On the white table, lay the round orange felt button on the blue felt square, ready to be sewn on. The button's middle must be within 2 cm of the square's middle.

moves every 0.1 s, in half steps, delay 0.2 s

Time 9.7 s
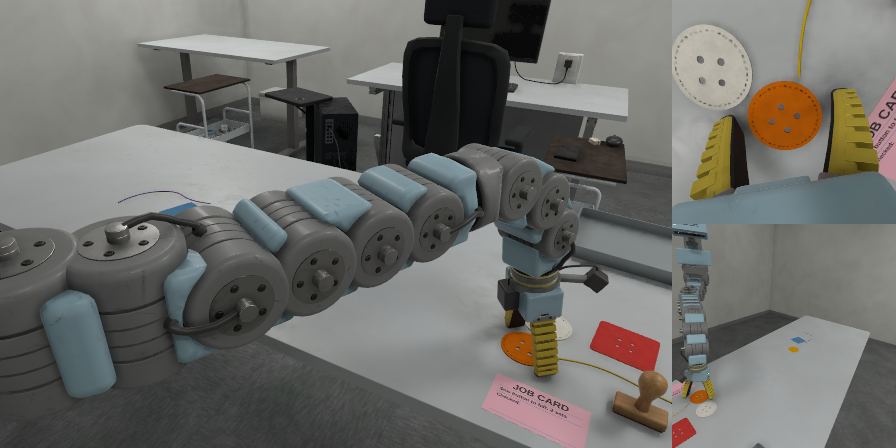C528 R577629390517599501507500400083e518555359

R503502499498500499490
R503502499501502498490
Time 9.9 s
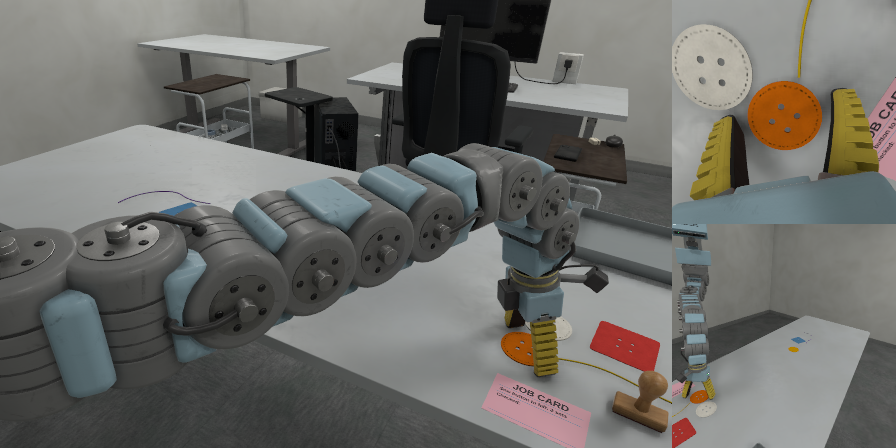C528 R577629390517599501507500400083e518555359

R503504495500502500469
hold
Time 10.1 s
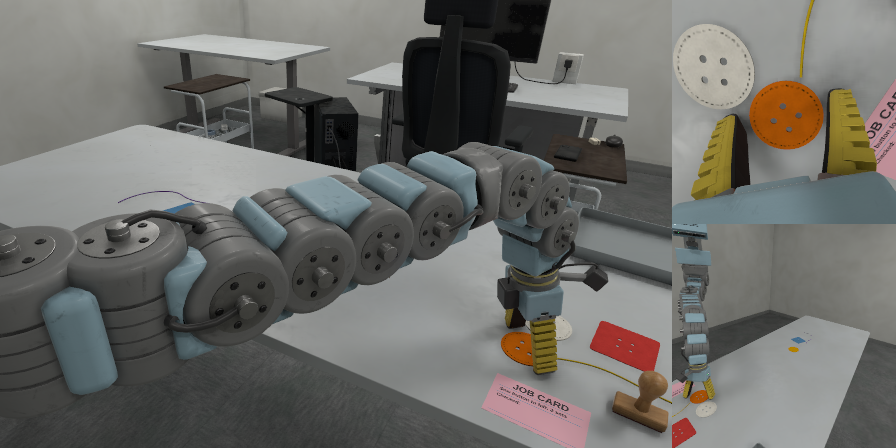C528 R577629390517599501507500400079e518555360

hold
hold
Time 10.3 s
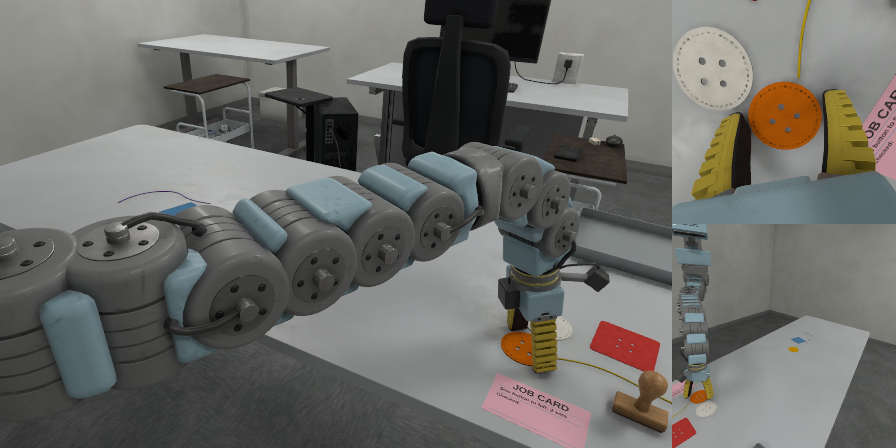C528 R577628390517599501506500400069e518554360

R498508496
R498498496
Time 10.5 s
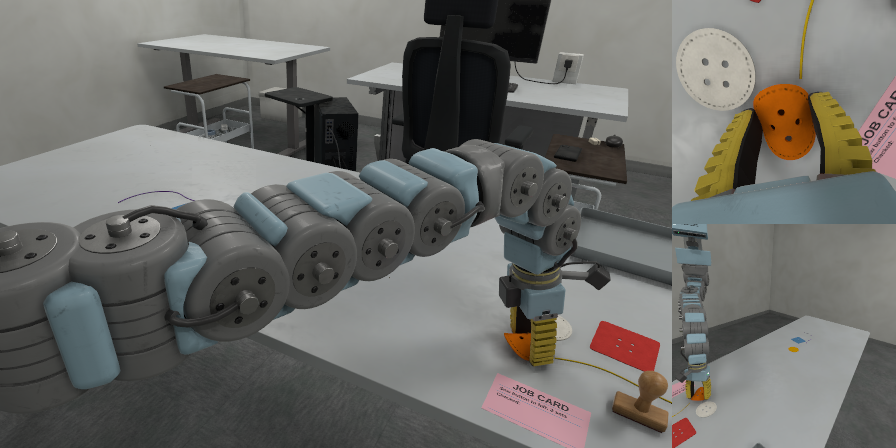C528 R578628390517599501506500400050e518554360

R498482496
R496454500
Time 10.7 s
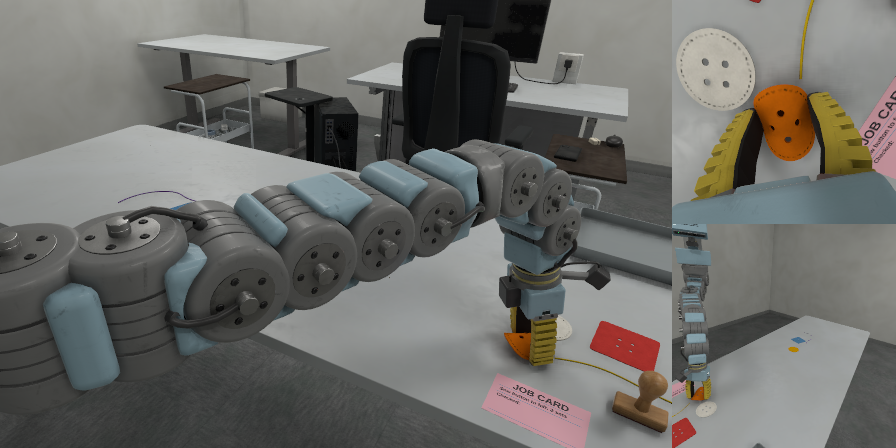C528 R578628390517599501506500400048e518554360

R491432499
R488426497500500500500
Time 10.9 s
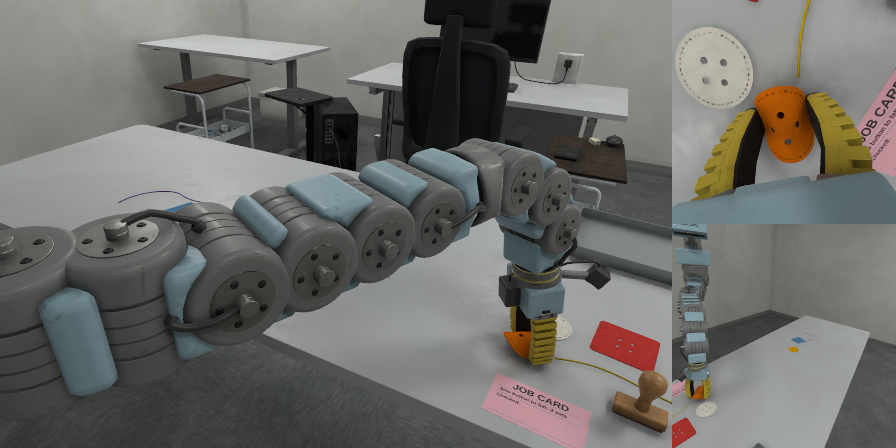C528 R577627390517599501507500400046e518553359

R485428498
R488426500
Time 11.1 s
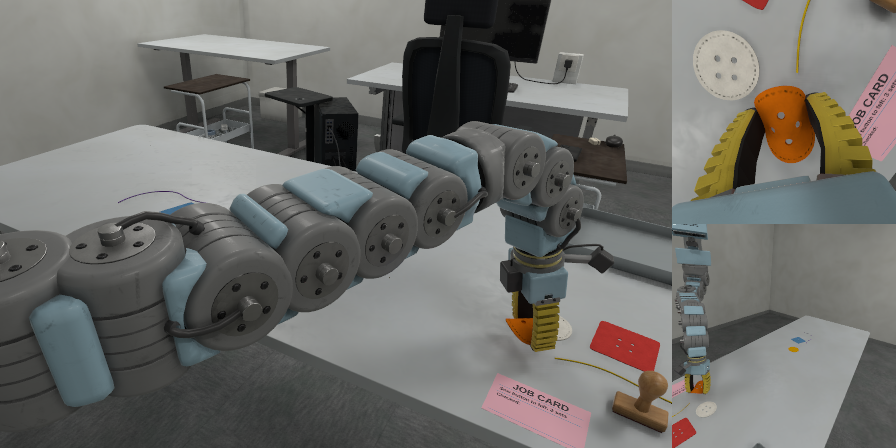C528 R577621390517598501506500400046e518549357

R487432499
R493458500
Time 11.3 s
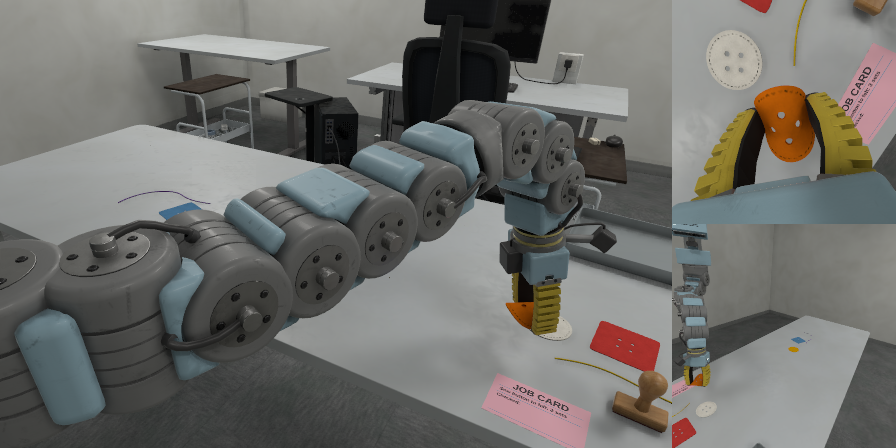C528 R575611390518598501507500400046e517546356

R497488501
Re502480497
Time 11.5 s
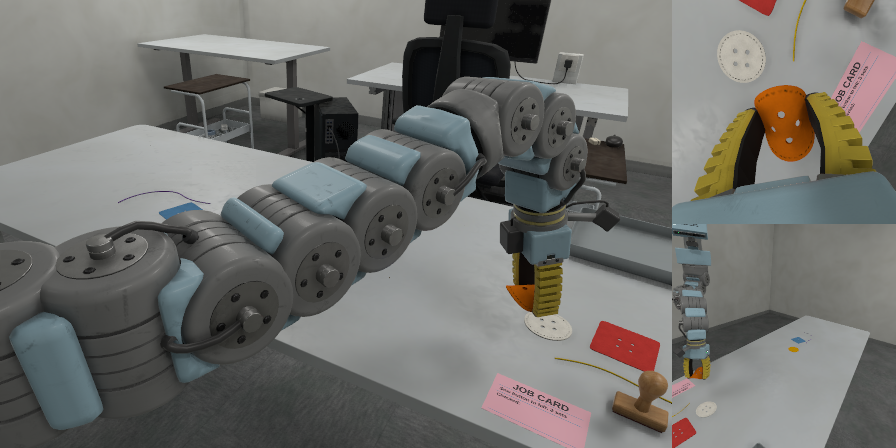C528 R573603389518598501507500400046e516543355

Re503480495
hold
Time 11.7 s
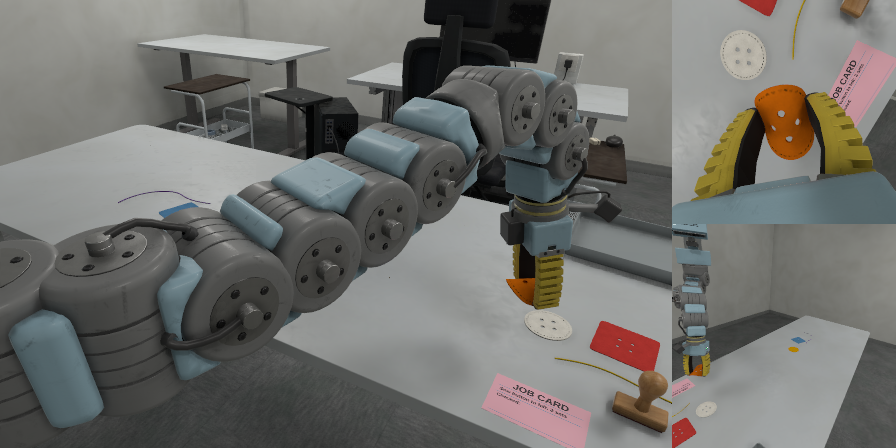C528 R573601389518598501506500400046e516542355

hold
hold
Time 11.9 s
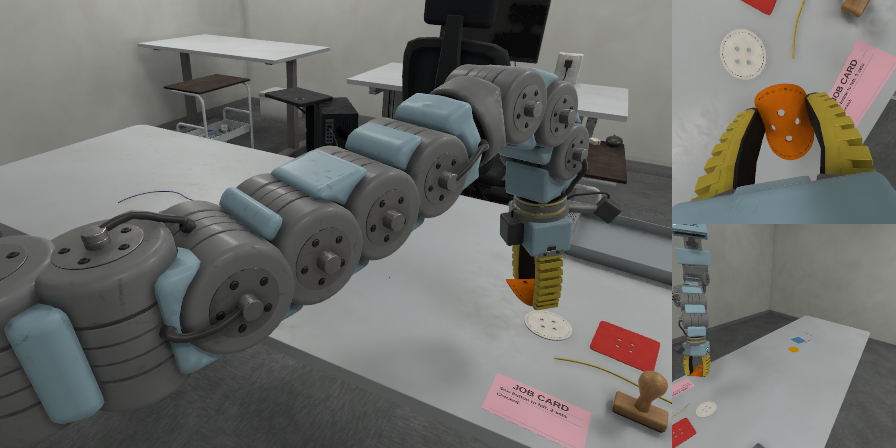C528 R573602390517598501507500400046e516540355

hold
hold
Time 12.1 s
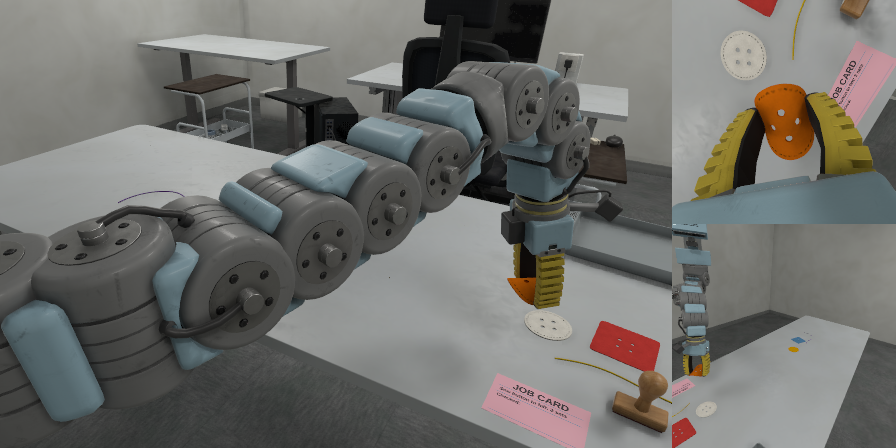C528 R573601390517598501506500400046e516539355

R499502502
hold
hold
